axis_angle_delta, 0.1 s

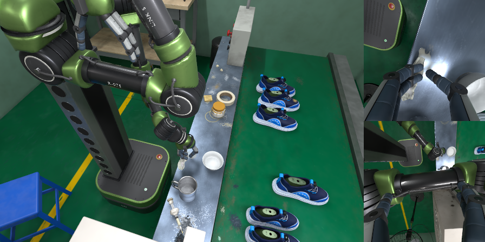R 262 -217 1399, 0 0 -100, 100 0 0, 126, tips 0 -75 146, 12 74 147, -12 74 147. L 438 -86 768, 12 4 -99, 96 26 13, 4, tips 0 11 145, 12 -10 147, -12 -10 147. Camera 573 -612 1680, -19 61 -77, 96 29 -1

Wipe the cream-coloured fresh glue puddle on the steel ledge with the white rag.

right position: 0.1 0.0 0.0
left position: 2.0 0.0 -0.3; rotation: -0.66 0.75 -0.01 0.1; gripper: 1.1; thumb: 0.0 0.0 0.0; index: 0.0 -0.6 0.3; middle: 0.0 -0.7 0.2
